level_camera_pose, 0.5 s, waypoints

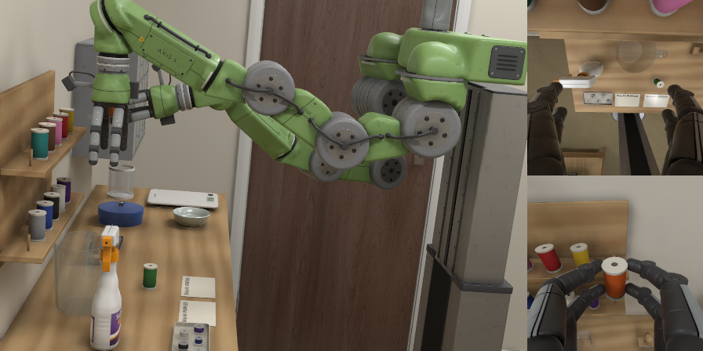R -312 259 1678, -96 26 -6, -7 0 100, 25, tips 18 -21 146, 18 20 146, -18 20 146, -18 -21 146. L -265 300 1440, 0 100 0, -7 0 100, 126, tips 18 74 147, 18 -74 147, -18 -74 147, -18 74 147. Camera 645, 2 22 98, 100 -9 0
R422565669404526494493500600025t500500500i500500500m500500500r500500500 L434575610500600500493500600126t500500500i500500500m500500500r500500500

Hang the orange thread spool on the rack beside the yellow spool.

R412559668404526494493500600010t500508497i500488496m500488497r500511497
